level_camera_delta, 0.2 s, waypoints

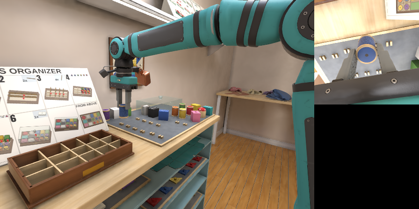R -133 164 672, -1 100 1, -81 -1 58, 38. Camera 1136, 1 22 97, 100 -4 0

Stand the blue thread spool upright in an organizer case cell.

R497499444499523499495
